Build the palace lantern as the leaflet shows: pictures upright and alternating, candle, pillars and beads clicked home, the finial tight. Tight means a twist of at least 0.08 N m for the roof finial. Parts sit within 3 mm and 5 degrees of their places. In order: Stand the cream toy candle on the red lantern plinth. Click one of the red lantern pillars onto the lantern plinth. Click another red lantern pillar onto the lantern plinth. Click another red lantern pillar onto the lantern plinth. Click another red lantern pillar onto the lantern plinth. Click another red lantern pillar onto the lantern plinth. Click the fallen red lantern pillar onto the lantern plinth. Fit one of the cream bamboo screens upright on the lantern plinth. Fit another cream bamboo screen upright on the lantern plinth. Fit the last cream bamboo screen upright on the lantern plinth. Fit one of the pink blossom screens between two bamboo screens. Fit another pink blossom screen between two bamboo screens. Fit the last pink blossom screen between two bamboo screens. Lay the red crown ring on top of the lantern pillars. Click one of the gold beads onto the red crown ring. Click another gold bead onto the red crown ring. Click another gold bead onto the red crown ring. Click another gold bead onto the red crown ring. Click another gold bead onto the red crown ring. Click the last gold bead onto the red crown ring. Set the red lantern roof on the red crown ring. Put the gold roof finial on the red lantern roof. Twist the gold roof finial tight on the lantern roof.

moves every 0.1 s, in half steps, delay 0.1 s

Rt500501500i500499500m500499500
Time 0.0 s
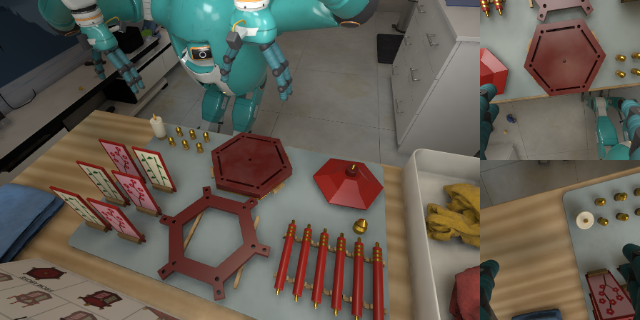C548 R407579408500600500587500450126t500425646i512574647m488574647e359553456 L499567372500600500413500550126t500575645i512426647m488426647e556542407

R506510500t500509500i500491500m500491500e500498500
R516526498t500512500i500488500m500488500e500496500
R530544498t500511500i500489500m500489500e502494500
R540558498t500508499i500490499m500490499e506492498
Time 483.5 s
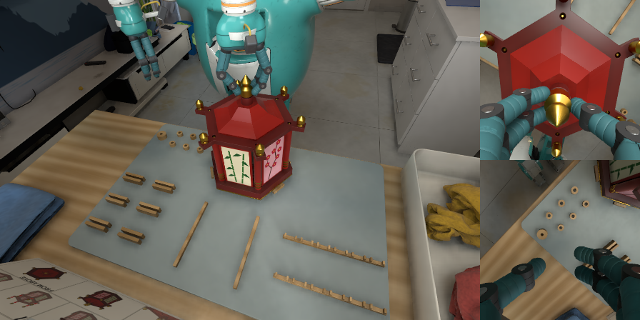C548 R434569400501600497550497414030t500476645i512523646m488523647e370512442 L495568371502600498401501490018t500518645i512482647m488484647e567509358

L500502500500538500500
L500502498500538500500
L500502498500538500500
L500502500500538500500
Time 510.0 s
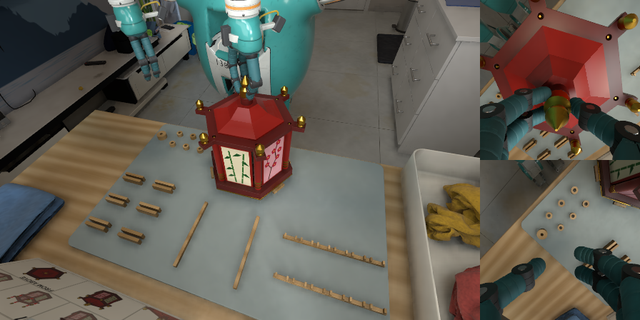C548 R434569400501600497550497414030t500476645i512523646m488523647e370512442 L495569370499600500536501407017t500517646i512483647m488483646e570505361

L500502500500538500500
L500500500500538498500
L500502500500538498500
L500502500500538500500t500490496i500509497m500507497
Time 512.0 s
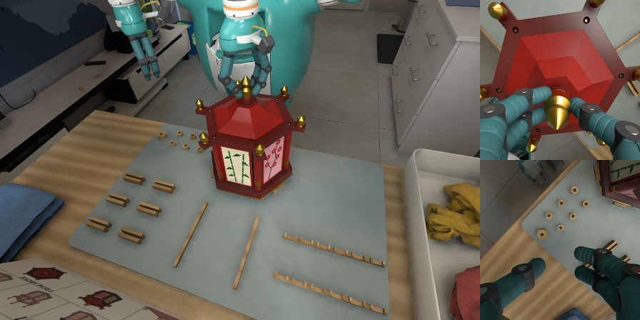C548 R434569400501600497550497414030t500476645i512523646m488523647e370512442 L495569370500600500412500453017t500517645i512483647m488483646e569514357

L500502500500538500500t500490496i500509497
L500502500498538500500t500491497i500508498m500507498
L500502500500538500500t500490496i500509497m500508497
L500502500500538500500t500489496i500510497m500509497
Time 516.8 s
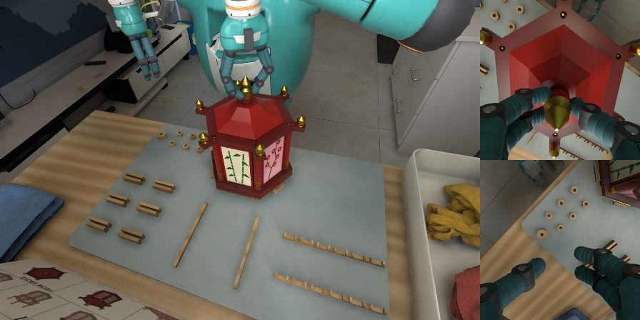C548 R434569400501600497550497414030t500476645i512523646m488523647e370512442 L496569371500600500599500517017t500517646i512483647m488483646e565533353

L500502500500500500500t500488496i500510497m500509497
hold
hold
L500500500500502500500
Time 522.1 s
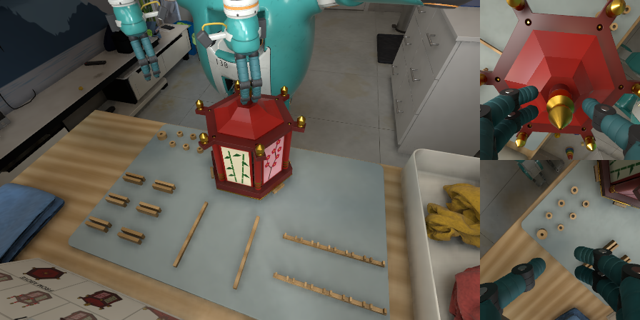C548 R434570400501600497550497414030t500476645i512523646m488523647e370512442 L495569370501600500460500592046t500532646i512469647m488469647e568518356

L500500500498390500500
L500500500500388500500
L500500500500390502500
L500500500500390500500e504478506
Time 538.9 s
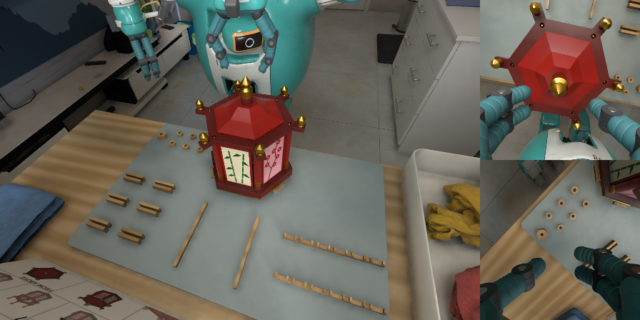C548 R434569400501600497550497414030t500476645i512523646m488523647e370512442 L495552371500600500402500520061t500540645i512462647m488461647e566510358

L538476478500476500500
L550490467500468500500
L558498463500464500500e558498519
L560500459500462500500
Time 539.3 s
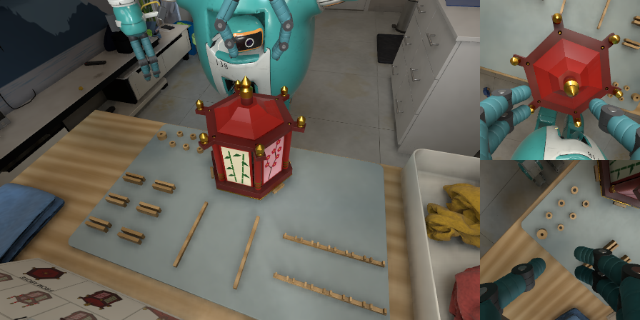C548 R434569400501600497550497414030t500476645i512523646m488523647e370512442 L502546366500600500400500504061t500540645i512462647m488461647e574508360

L560500461500462500500
L560502461500464498500
L560500459500464498500
L560498459500462500500
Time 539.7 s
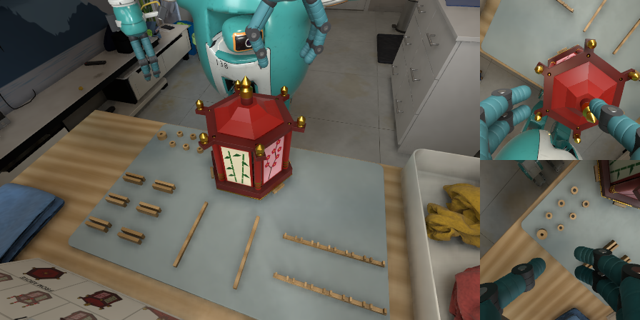C548 R434569400501600497550497414030t500476645i512523646m488523647e370512442 L516546356500600500404500473061t500540645i512462647m488461647e589509367

L560498459500462500500
L560498459500462500500
L560500461500462500500
L560500461500464498500
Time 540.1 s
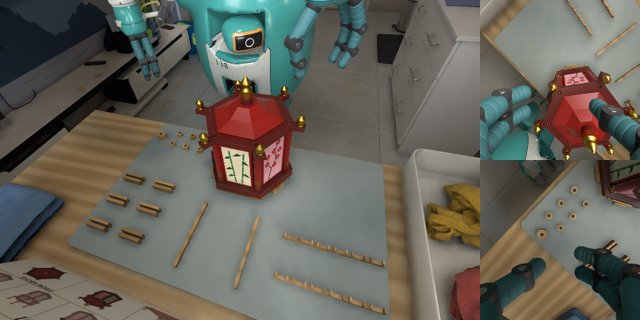C548 R434569400501600497550497414030t500476645i512523646m488523647e370512442 L528546349500600501413500450061t500540645i512462647m488461647e596510371

L558500461498464498500e528498524
L552500465498466500500
L544498472500472500500
L530502480500482498500
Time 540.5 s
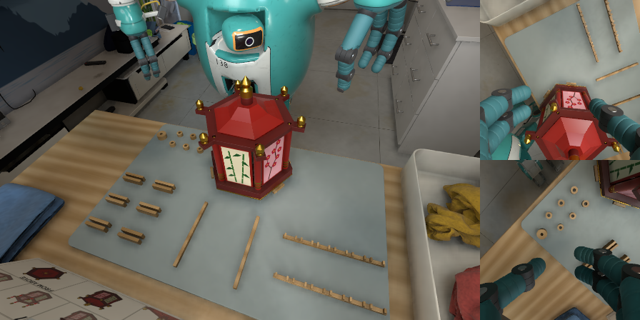C548 R434569400501600496550496414030t500476645i512523646m488523647e370512442 L541546340499600500432500427061t500540645i512462647m488461647e603510376

L518498488500490498500
L508500496500496500500
L502500500
hold
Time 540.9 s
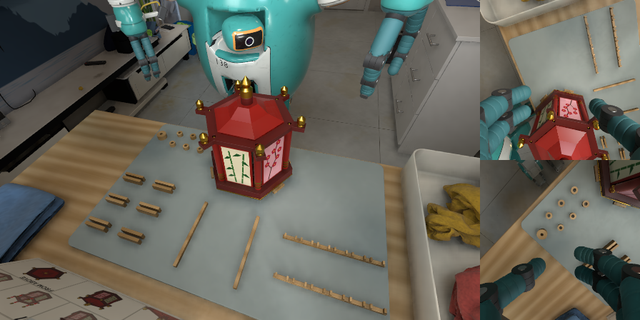C548 R434569400501600497550497414030t500476645i512523646m488523647e370512442 L545546338500600501437500422061t500540645i512462647m488461647e604510377

hold
hold
hold
hold
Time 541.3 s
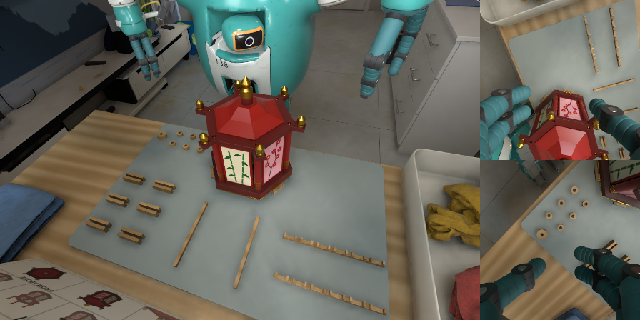C548 R434569400501600497550497414030t500476645i512523646m488523647e370512442 L545546338500600500437500422061t500540645i512462647m488461647e604510377

hold
hold
hold
hold
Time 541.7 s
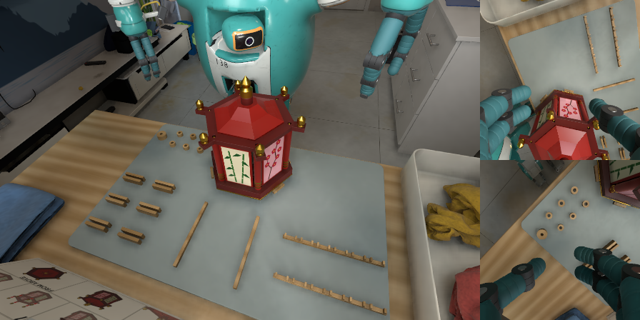C548 R434569400501600497550497414030t500476645i512523646m488523647e370512442 L545546338500600500437500422061t500540645i512462647m488461647e604510377

done
